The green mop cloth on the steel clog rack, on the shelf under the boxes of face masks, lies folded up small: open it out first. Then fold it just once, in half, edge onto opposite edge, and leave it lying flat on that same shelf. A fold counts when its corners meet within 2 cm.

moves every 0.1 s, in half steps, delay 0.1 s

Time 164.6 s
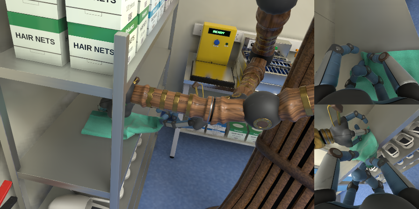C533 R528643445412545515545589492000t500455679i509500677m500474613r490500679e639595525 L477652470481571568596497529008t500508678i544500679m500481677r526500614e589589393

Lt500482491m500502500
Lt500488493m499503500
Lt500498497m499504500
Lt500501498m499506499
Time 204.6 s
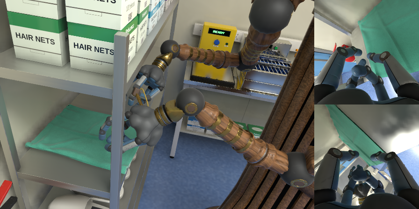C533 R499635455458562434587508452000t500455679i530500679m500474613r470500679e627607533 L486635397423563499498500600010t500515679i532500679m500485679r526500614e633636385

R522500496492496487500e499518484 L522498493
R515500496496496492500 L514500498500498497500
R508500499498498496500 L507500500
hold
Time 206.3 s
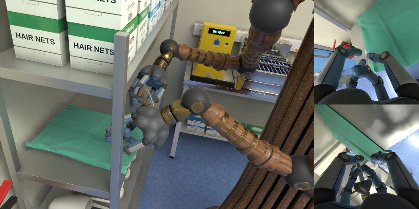C533 R502636455463562430588500453000t500475679i530500679m500494649r455500679e628609531 L489636396424565497496500600010t500515679i532500679m500485679r526500614e635637385

Rm500514511
Rm500513510
Ri492500500m500509508
Ri487500496m500506506
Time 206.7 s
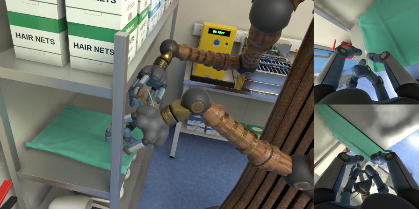C533 R502636455463562430588500453016t500475679i530500679m500511665r455500679e628609531 L489636396424565497496500600010t500515679i532500679m500485679r526500614e635637385

Ri483500492m500505505
Ri483500491m500505505
Ri484500490m500505505
Ri485500489m500504504
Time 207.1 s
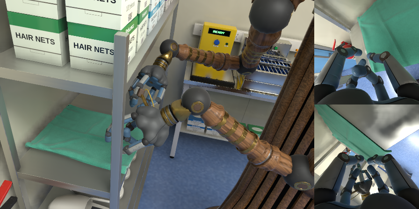C533 R502636455463562430588500453021t500475679i514500672m500516671r455500679e628609531 L489636396424565497496500600010t500515679i532500679m500485679r526500614e635637385

Ri485500488m500504504
Ri486500488m500504504
Ri487500487m500505504
Ri488500487
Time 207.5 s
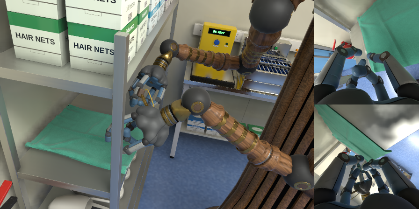C533 R502636455463562430588500453027t500475679i494500658m500522677r455500679e628609531 L489636396424565497496500600010t500515679i532500679m500485679r526500614e635637385

Ri488500486
Ri489500486
Ri490500485
Ri491500485 Lt500510500i509500500m500492501
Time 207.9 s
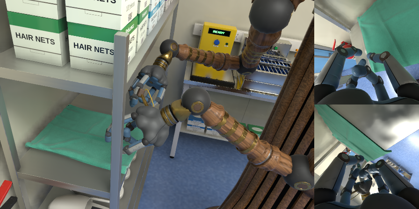C533 R502636455463562430588500453030t500475679i480500641m500525679r455500679e628609531 L489636396424565497496500600010t500515679i532500679m500485679r526500614e635637385

Ri494500487
Ri497500490 Li510500500m500492501
Ri499500492 Li507500500m500495499
Ri500500493
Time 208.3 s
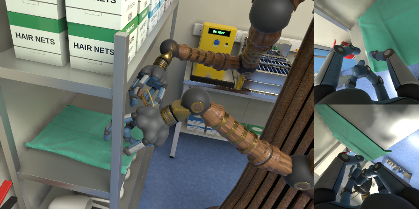C533 R502636455463562430588500453030t500475679i473500626m500525679r455500679e628609531 L489636396424565497496500600028t500524679i541500679m500477680r526500614e635637385

Ri500500493
Ri500500494 Lm500499500
Ri501500494
Ri501500494
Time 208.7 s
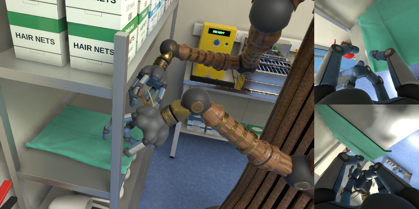C533 R502636455463562430588500453029t500475679i473500617m500525679r455500679e628609531 L489636396424565497496500600030t500525679i544500679m500475679r526500614e635637385

hold
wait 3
L502498501
hold
hold
